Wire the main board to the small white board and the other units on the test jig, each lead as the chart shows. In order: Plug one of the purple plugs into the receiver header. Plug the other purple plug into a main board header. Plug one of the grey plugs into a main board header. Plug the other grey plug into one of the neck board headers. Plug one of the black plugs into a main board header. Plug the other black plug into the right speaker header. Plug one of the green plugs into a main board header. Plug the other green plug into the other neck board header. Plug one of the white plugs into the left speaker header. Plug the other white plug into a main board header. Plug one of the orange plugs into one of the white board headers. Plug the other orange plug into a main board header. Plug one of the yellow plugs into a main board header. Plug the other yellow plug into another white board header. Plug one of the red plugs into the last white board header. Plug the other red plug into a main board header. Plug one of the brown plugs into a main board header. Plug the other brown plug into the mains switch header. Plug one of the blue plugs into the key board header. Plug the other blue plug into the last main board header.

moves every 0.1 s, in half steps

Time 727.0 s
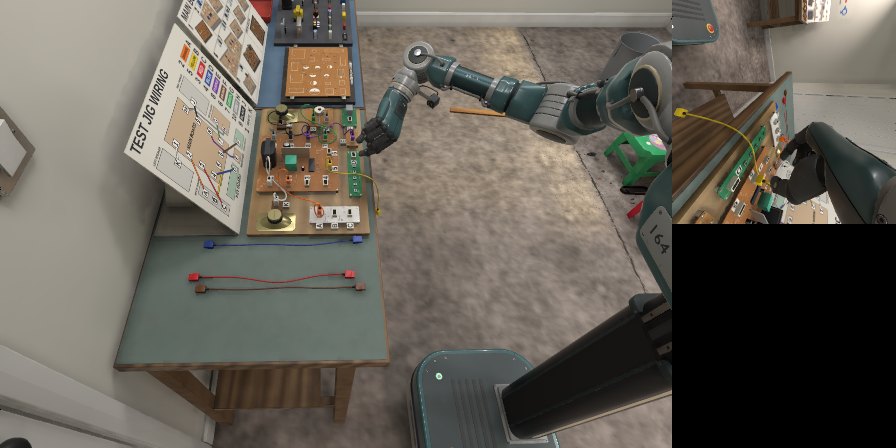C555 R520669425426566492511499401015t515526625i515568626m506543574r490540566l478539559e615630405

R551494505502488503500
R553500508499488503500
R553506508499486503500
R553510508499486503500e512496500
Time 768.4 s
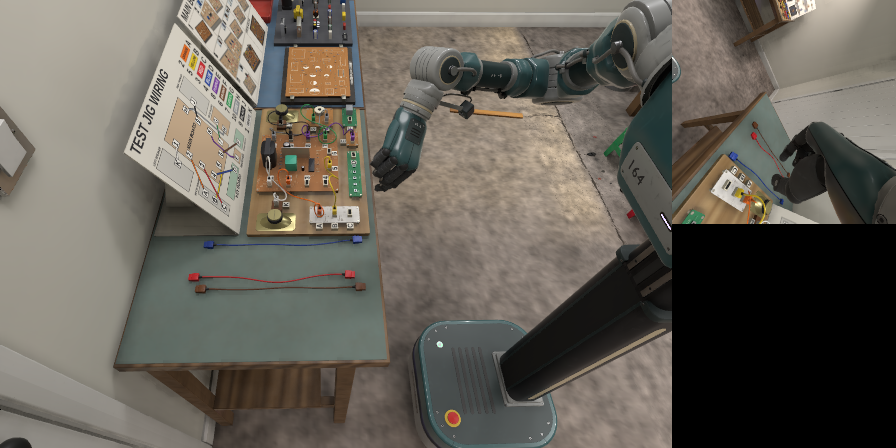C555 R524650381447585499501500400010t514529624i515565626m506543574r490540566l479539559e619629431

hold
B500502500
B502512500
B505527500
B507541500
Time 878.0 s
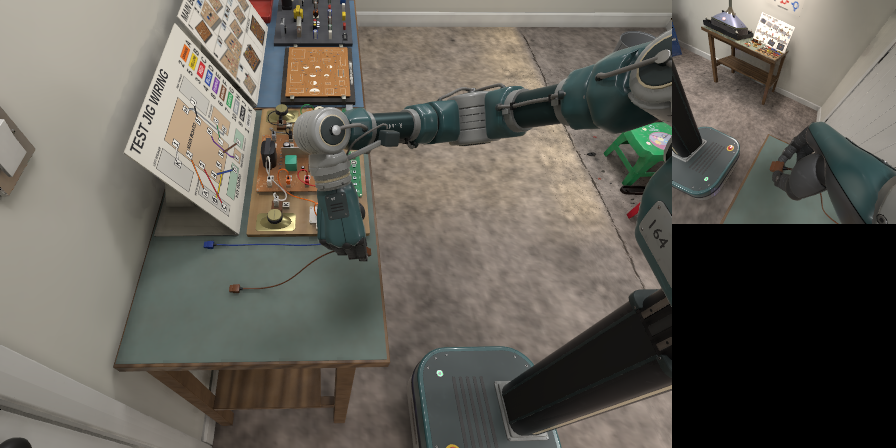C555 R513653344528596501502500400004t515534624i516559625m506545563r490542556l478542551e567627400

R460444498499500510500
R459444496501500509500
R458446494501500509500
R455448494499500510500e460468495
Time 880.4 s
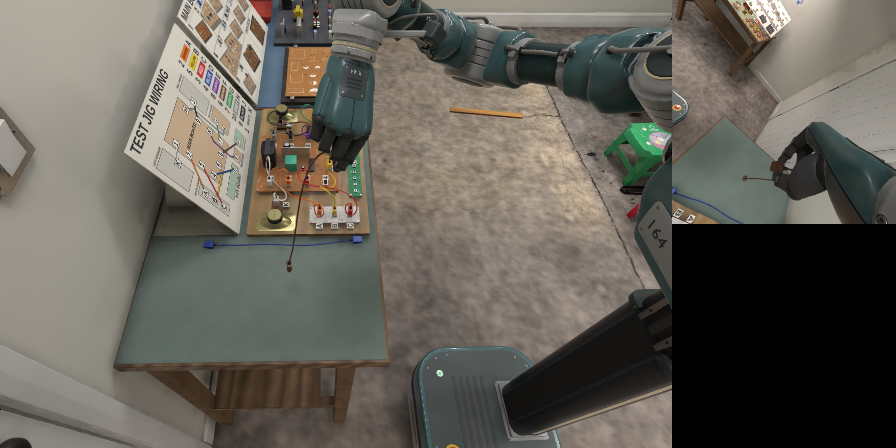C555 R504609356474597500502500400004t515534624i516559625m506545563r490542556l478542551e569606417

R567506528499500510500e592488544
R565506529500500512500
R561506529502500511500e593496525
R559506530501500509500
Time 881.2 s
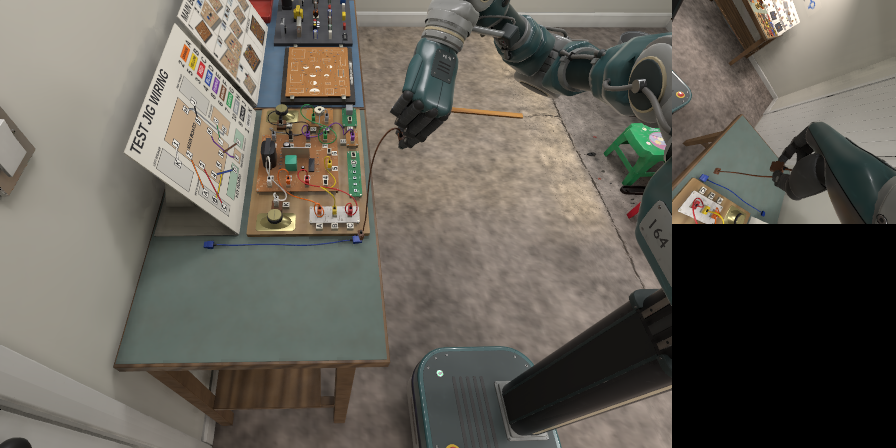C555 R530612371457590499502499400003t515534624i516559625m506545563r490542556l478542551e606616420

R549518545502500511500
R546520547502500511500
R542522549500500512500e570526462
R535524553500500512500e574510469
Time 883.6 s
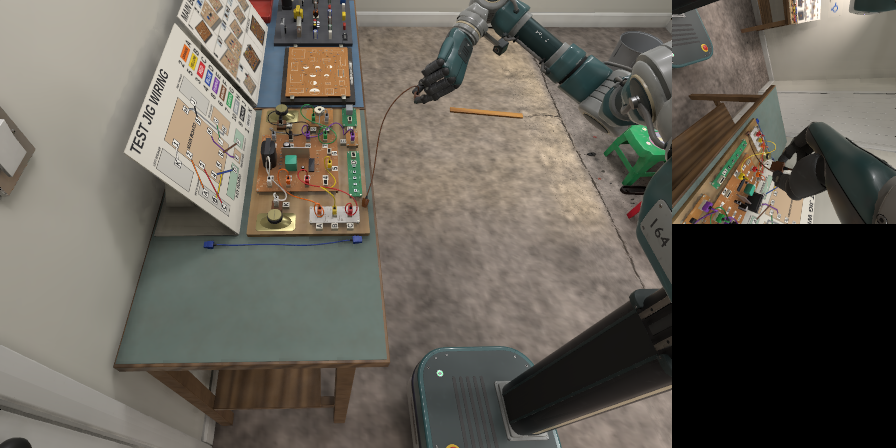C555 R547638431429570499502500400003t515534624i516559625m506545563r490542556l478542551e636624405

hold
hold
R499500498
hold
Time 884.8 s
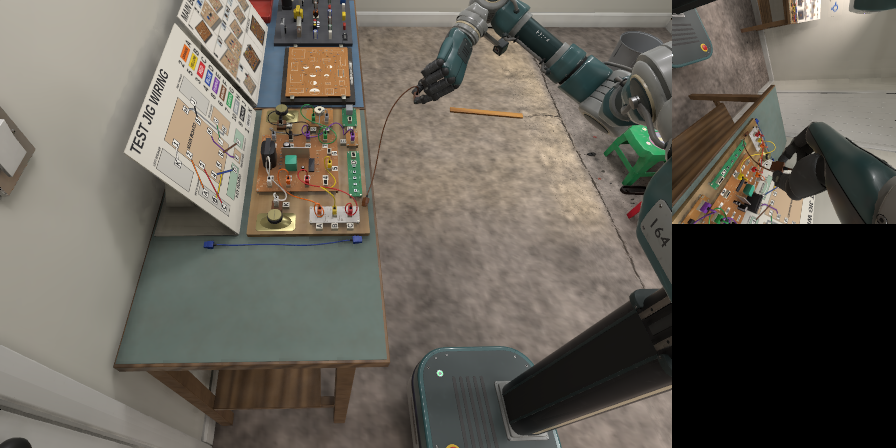C555 R547638431429570499502501400003t515534624i516559625m506545563r490542556l478542551e636624405

R494492478
R494490473
R494488469497500499500
R492486463
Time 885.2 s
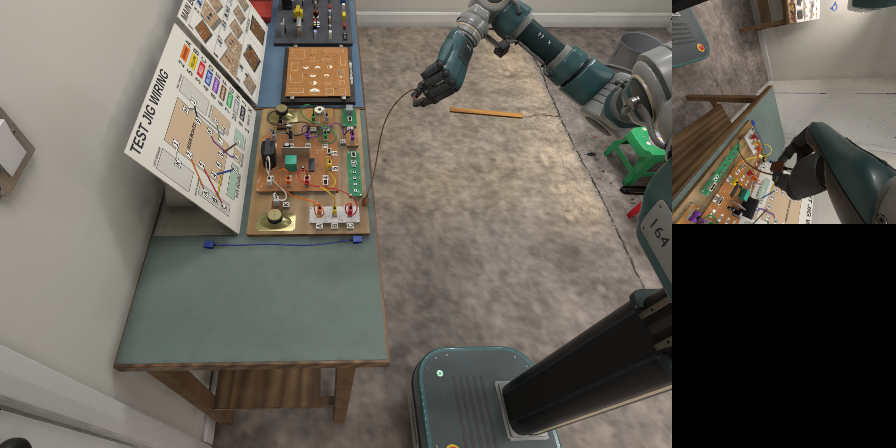C555 R546636425429571499502500400003t515534624i516559625m506545563r490542556l478542551e637624404

R492484458
R492480458
R490478459
R490478459
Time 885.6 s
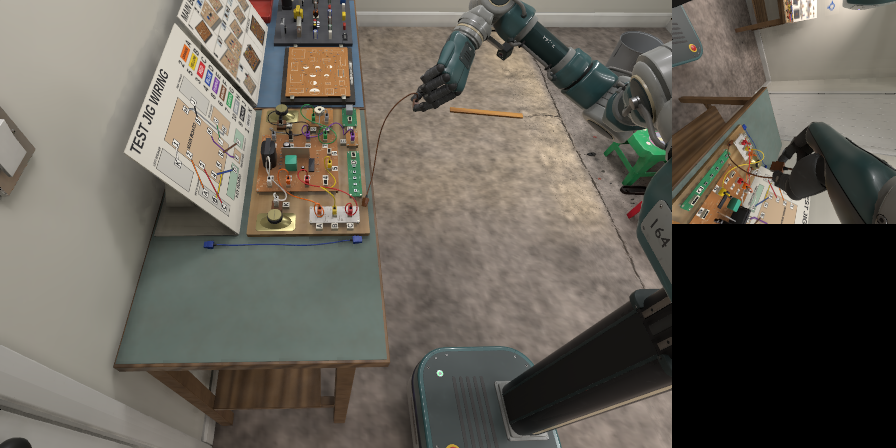C555 R544632416429571499502500400003t515534624i516559625m506545563r490542556l478542551e638625403

R490478459
R491476461
R491474461
R494474462
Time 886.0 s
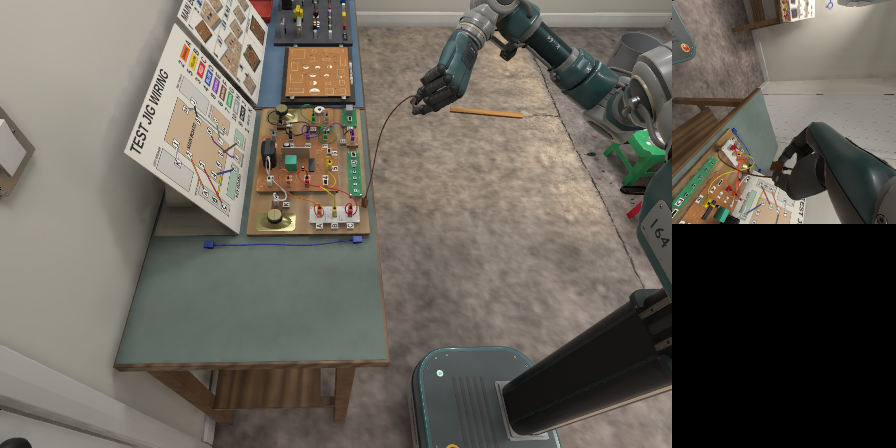C555 R542627408429571499502500400003t515534624i516559625m506545563r490542556l478542551e638625403

R496474465
R497474471
R501476478
R509478483
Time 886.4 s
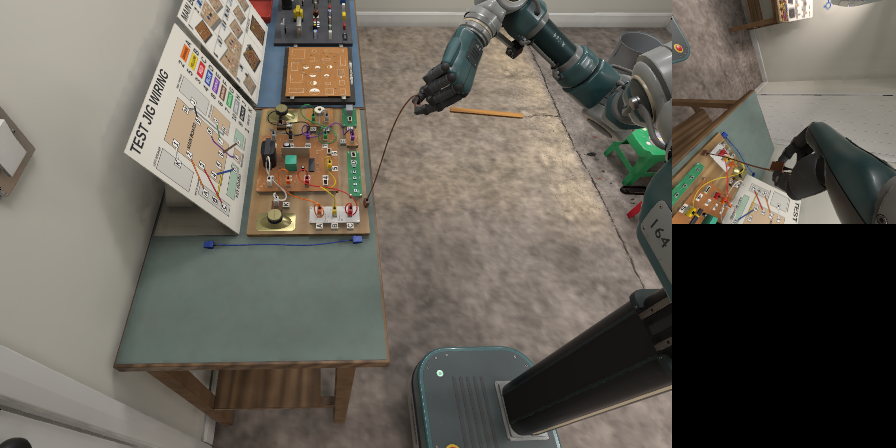C555 R541621402429571499502500400003t515534624i516559625m506545563r490542556l478542551e638625404

R515482489
R520484498
R523488508
R525496516
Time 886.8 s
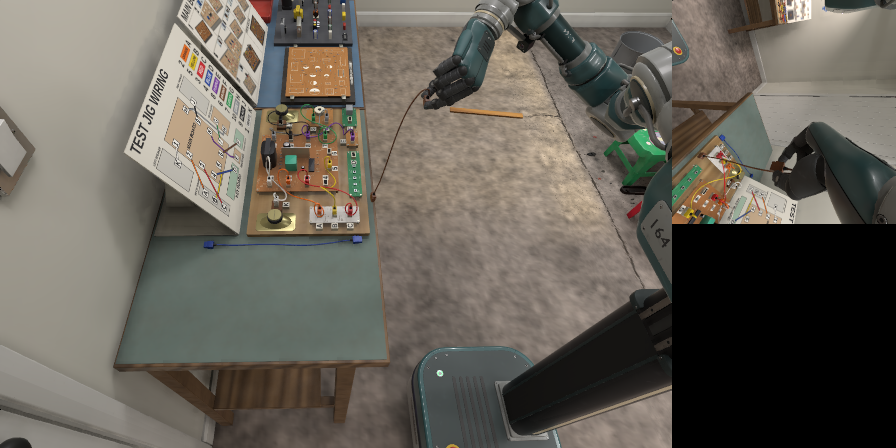C555 R546618402429570498502500400003t515534624i516559625m506545563r490542556l478542551e639624403

R525502520
R525510523
R519516526
R514522529
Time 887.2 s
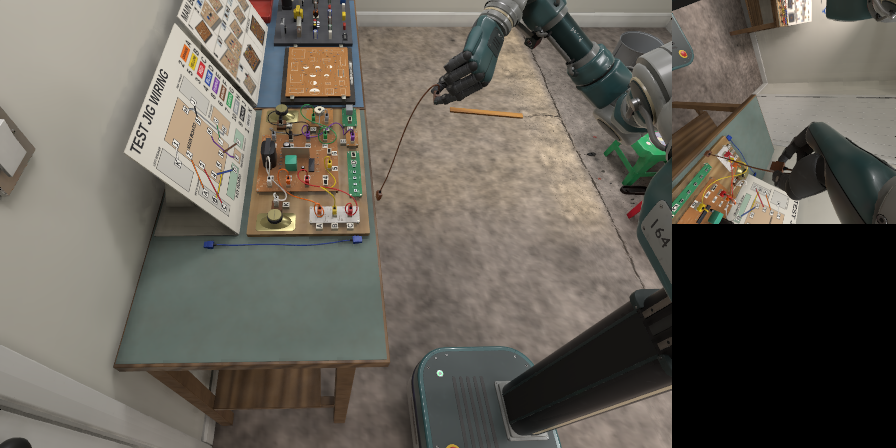C555 R551620407429570498502499400003t515534624i516559625m506545563r490542556l478542551e642625401

R511524531
R507526533
R503528533
R499528531
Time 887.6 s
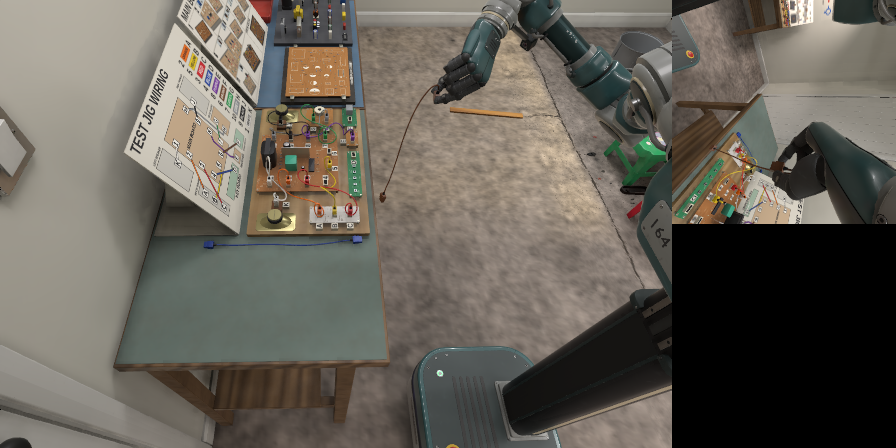C555 R553626415429570498502499400003t515534624i516559625m506545563r490542556l478542551e643625400

R497528532
R496528533e500490512
R495530531e507478517
R496530530
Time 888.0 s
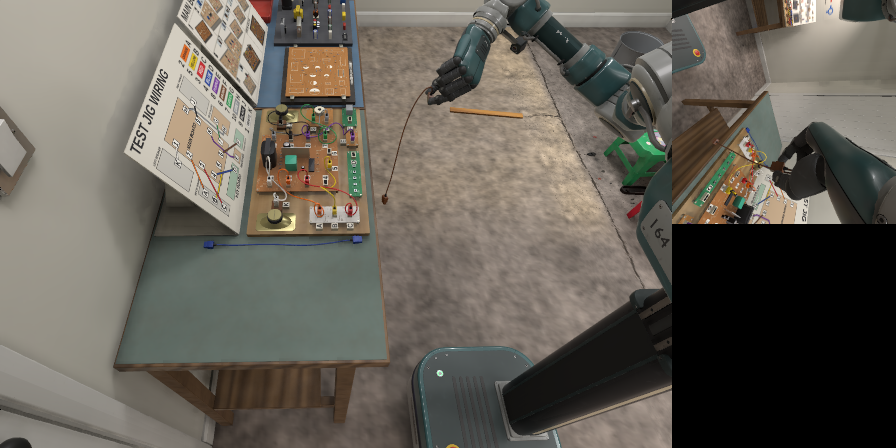C555 R552632422429570498502499400003t515534624i516559625m506545563r490542556l478542551e643622402

R495528528
R492526523
R490522519
R491518517
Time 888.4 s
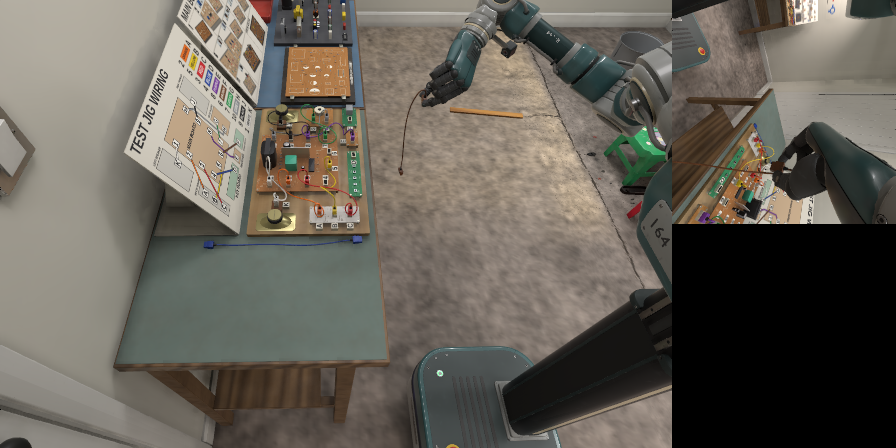C555 R551638428429570498502499400003t515534624i516559625m506545563r490542556l478542551e641622404

R494516513
R494512510
R497508506
hold
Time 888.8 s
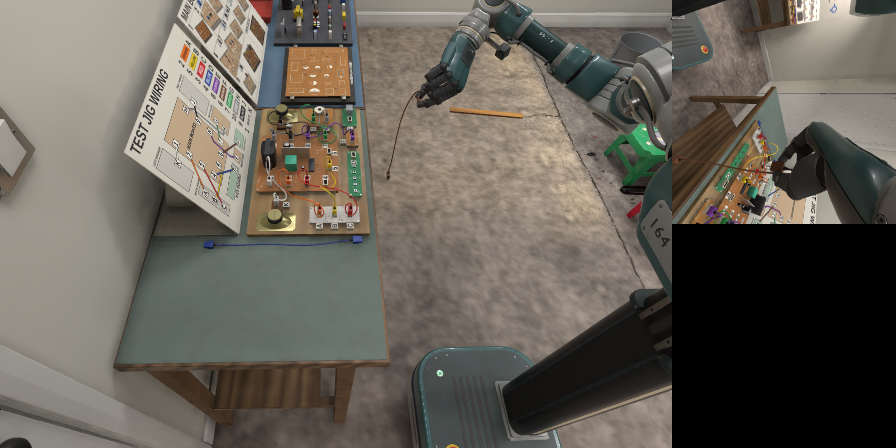C555 R550641431429570498502499400003t515534624i516559625m506545563r490542556l478542551e639622405

R499500498
hold
hold
hold
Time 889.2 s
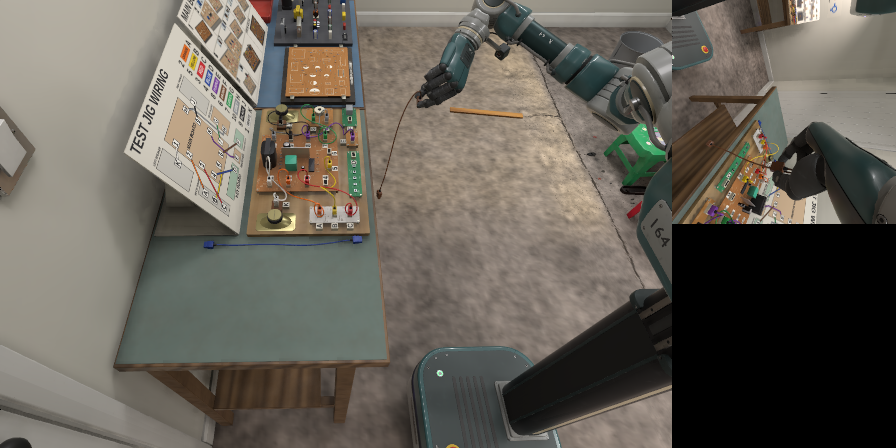C555 R549641431429571498502499400003t515534624i516559625m506545563r490542556l478542551e639622405

hold
hold
hold
hold
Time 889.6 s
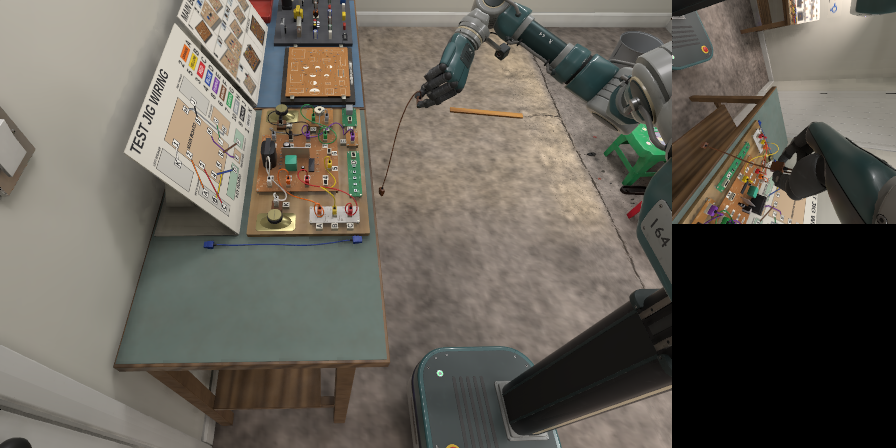C555 R549641431429571498502499400003t515534624i516559625m506545563r490542556l478542551e639622405

hold
hold
hold
hold
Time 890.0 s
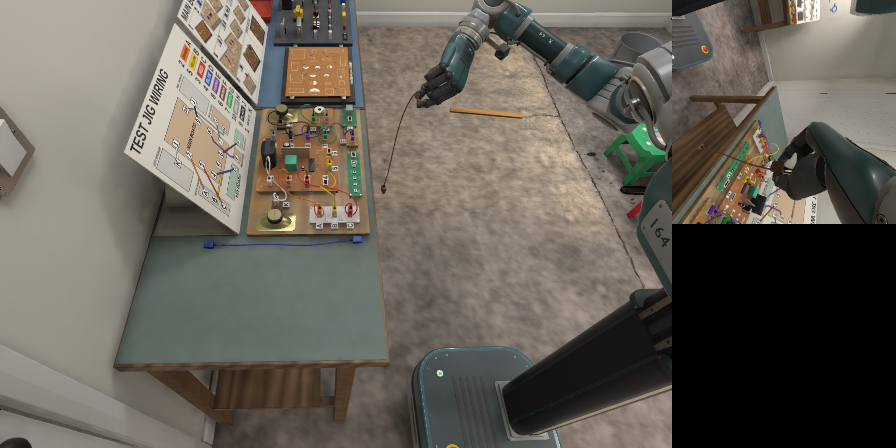C555 R549641431429571498502499400003t515534624i516559625m506545563r490542556l478542551e639622405

hold
hold
hold
hold
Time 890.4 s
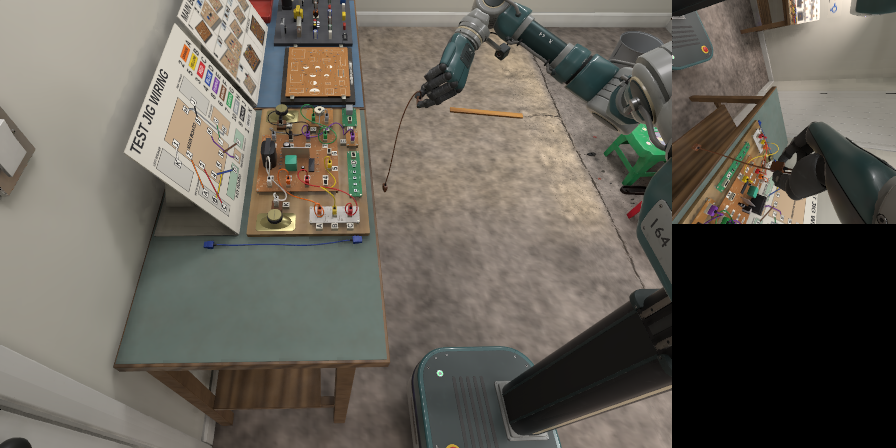C555 R549641431429571498502499400003t515534624i516559625m506545563r490542556l478542551e639622405

hold
hold
hold
hold
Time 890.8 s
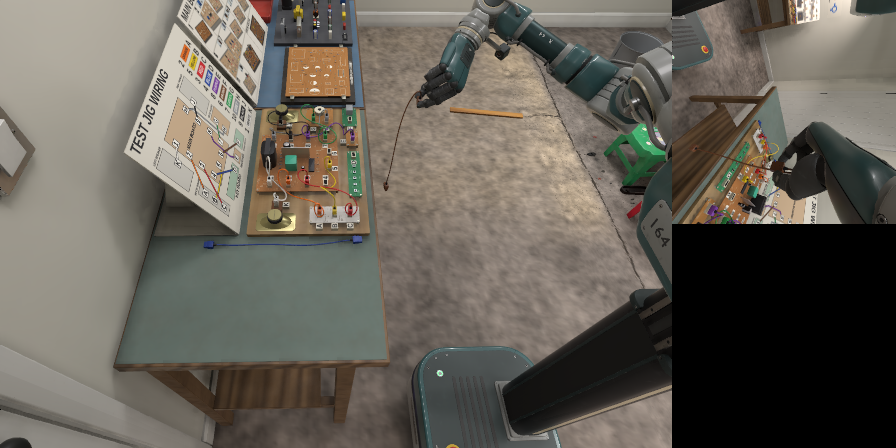C555 R549641431429571498502499400003t515534624i516559625m506545563r490542556l478542551e639622405

hold
hold
hold
hold
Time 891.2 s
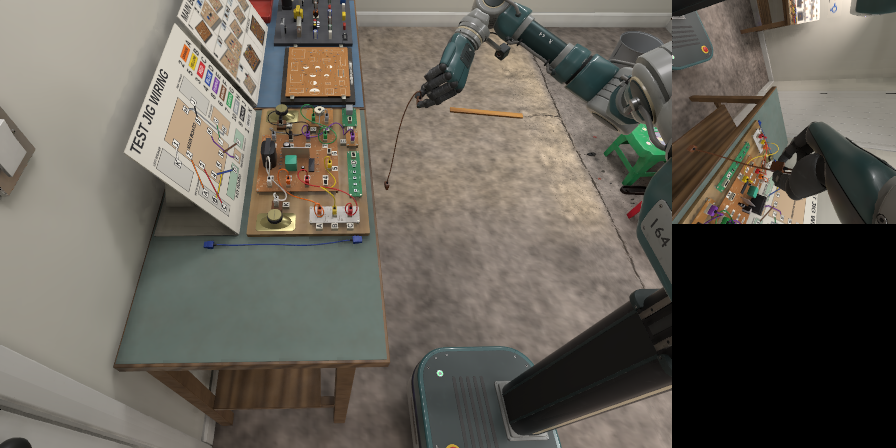C555 R549641431429571498502499400003t515534624i516559625m506545563r490542556l478542551e639622405

hold
hold
hold
hold
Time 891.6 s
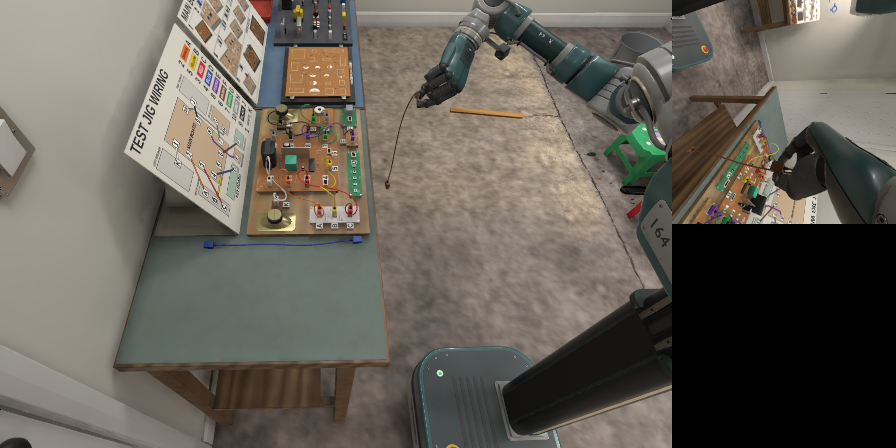C555 R549641431429571498502499400003t515534624i516559625m506545563r490542556l478542551e639622405

hold
hold
hold
hold
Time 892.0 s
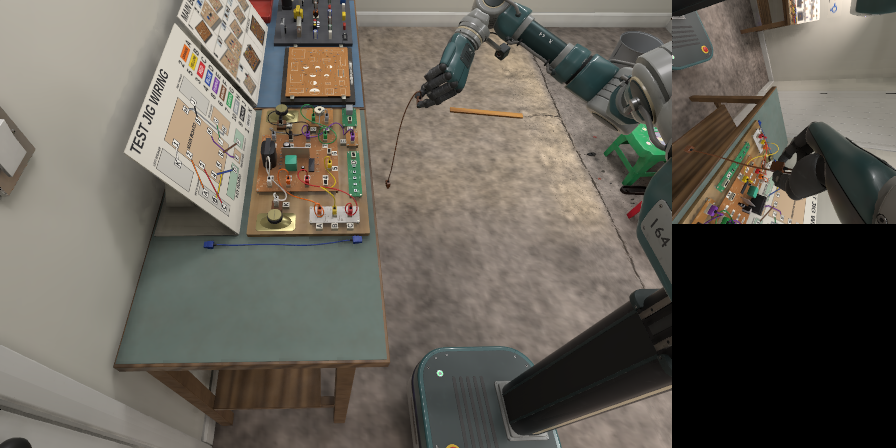C555 R549641431429571498502499400003t515534624i516559625m506545563r490542556l478542551e639622405

R495502496
R490506494
R484512493
R479514491
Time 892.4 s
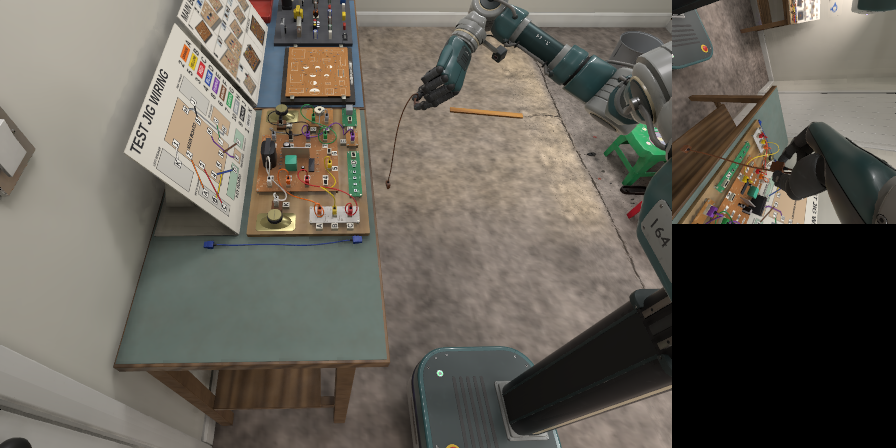C555 R548643431429571498502499400003t515534624i516559625m506545563r490542556l478542551e638622405

R471518489
R468522488502502499500
R467522487
R464522486
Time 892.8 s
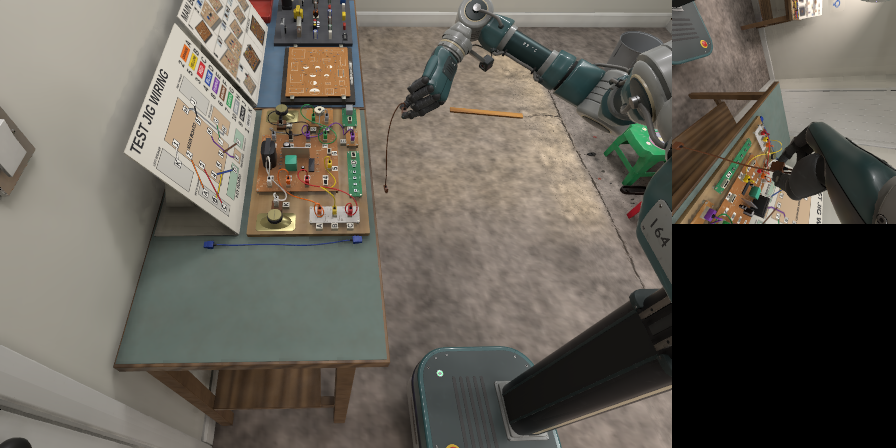C555 R541647429429571499501500400003t515534624i516559625m506545563r490542556l478542551e635624406

R464524490
R465522492
R466520494500498500500
R466522494497498499500
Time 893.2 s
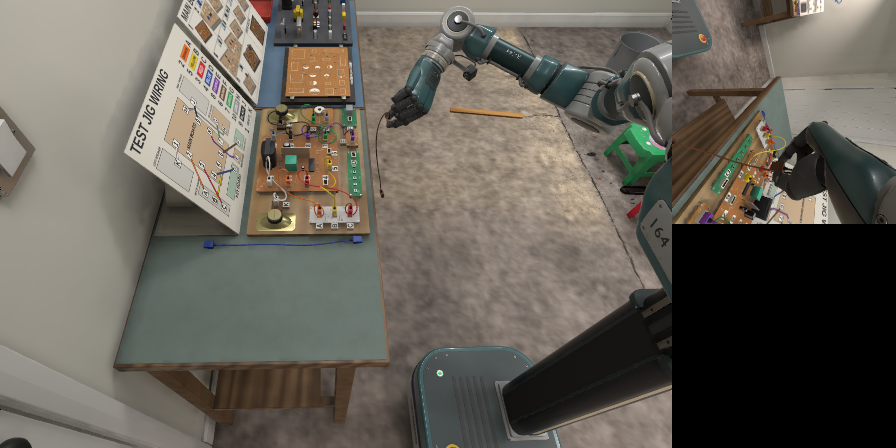C555 R533652427430571499502500400003t515534624i516559625m506545563r490542556l478542551e629625408

R467522496
R467522496
R466520497499500498500
R466520497497500499500
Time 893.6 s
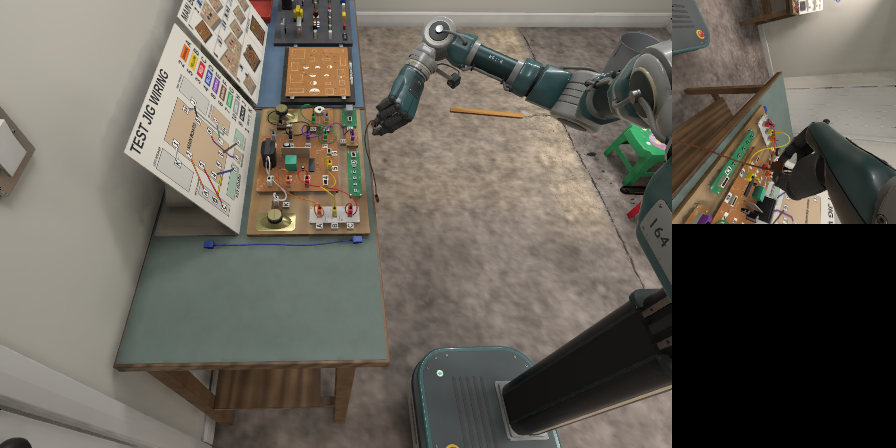C555 R525658427430572497502498400003t515534624i516559625m506545563r490542556l478542551e623626409

R467522498
R467522498
R465520499500498500500
R465520499
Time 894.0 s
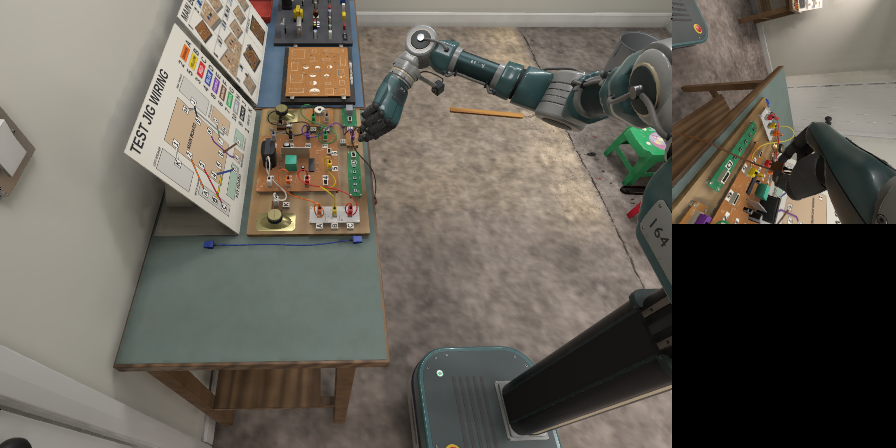C555 R517663427430572496503497400003t515534624i516559625m506545563r490542556l478542551e615626411

R466522501500500500500
R468524505e456508500
R469524511
R470522513
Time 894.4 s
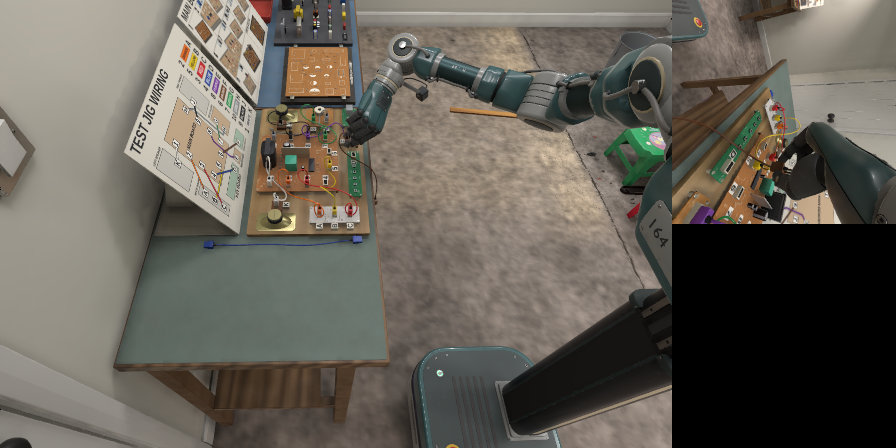C555 R510668428430572495503496400003t515534624i516559625m506545563r490542556l478542551e607627411

R475518512
R480514509
R488510507
R493506504
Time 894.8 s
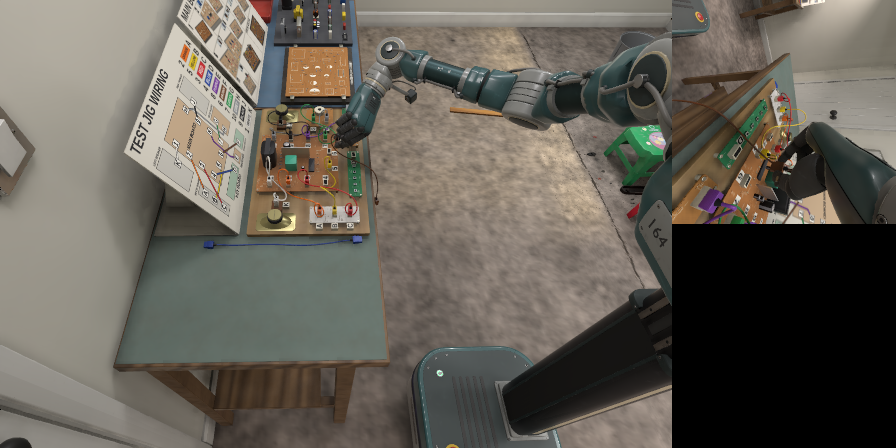C555 R505672431430572495503496400003t515534624i516559625m506545563r490542556l478542551e600627411

R496502500
hold
hold
R503498498
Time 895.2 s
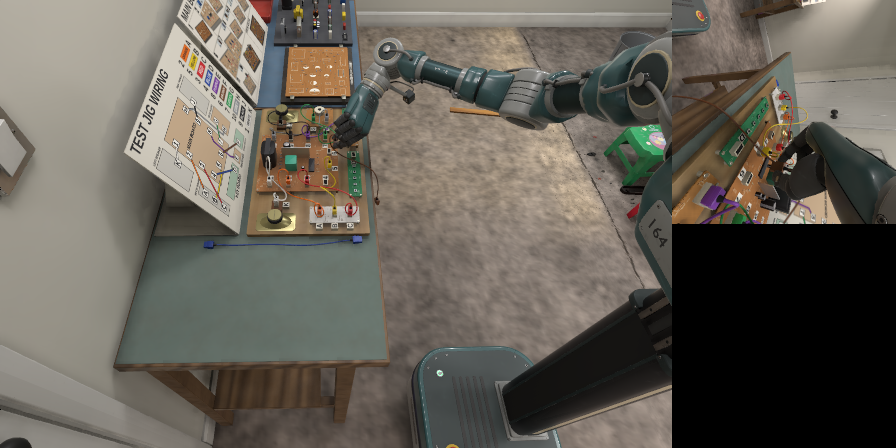C555 R504673432430572495503497400003t515534624i516559625m506545563r490542556l478542551e599627412

hold
hold
R503498498
hold
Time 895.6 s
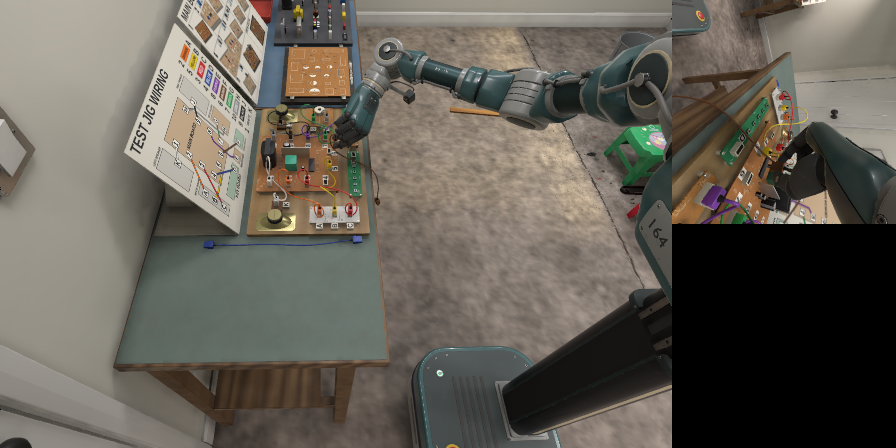C555 R504673432430572495503497400003t515534624i516559625m506545563r490542556l478542551e599627412

hold
hold
hold
R499502498
